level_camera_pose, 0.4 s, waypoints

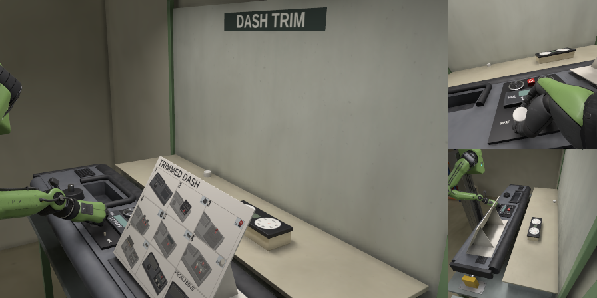R -407 588 1233, -14 73 67, 97 -1 23, 18, tips 16 24 124, 15 68 124, 6 45 63, -10 43 56. Base. Camera 1505, 0 27 96, 100 -1 0
R398647558486573567597499523018t500500500i500500500m500500500r500500500 B500500500

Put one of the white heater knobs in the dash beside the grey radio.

R398647558485573567597499523024t500495500i501505500
